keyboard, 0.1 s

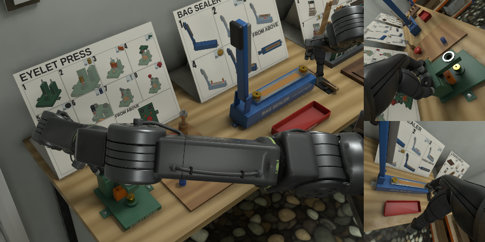R 339 660 909, 0 100 0, -5 0 100, 81, tips 13 -10 103, 18 89 104, 3 89 105, -11 90 102, -24 88 86. L -182 829 723, 0 100 -1, -74 0 -68, 22, tips 13 -21 105, 20 -54 106, 5 -56 106, -8 -36 47, -18 -35 43. Base. Camera 939, 1 68 73, 100 -1 0

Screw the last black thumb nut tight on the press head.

L> z3 thumb 0 1 0 index 0 -1 0 middle 0 -1 0
